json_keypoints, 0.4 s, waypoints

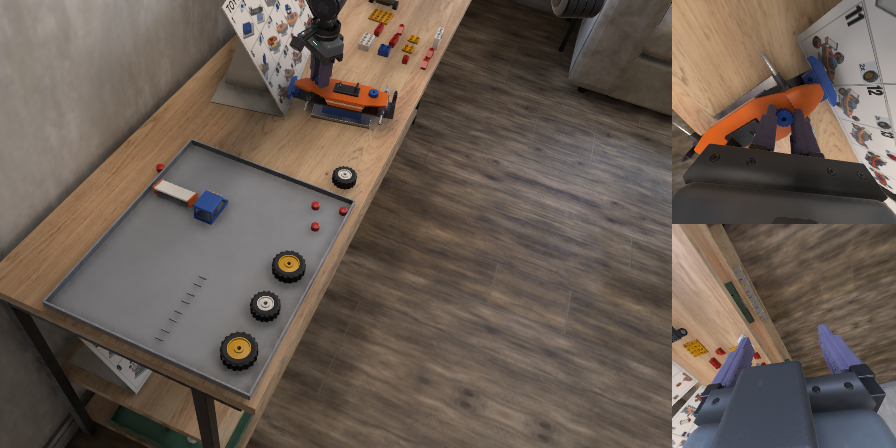R 359 -523 984, 0 0 -100, -94 -34 0, 94. L 389 133 847, 1 -1 -100, 100 0 1, 23. Base. Camera -526 853 1679, 47 -44 -76, -58 -81 11
{"right": {"points": [359.3, -523.2, 1103.9, 412.9, -503.5, 983.9, 305.8, -542.5, 983.8]}, "left": {"points": [387.7, 134.0, 967.1, 410.2, 133.0, 847.3, 367.2, 133.2, 847.0]}, "base": [0.0, 0.0, 0.000]}

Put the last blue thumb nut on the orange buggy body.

{"right": {"points": [358.9, -523.7, 1104.0, 412.6, -504.0, 984.0, 305.4, -543.0, 983.9]}, "left": {"points": [386.1, 134.0, 964.2, 397.3, 121.1, 844.3, 375.8, 145.1, 844.1]}}
